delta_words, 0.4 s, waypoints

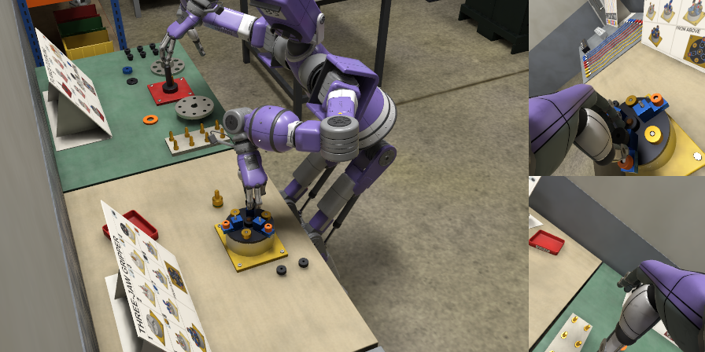R -267 880 1647, 0 100 0, -90 0 -43, 96, tips 15 -12 123, 21 106 124, 4 106 125, -13 107 122. L -63 1089 1212, 0 100 0, -35 0 94, 22, tips 14 -27 124, 24 -65 125, 6 -64 125, -11 -43 56. Base. Camera 1211, -1 64 77, 100 2 0

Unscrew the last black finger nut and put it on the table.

R right 0 L up 1 away 1 tipaway 1 cw 50 open 10t501504501i500496500m500492500r501502506 B500500500
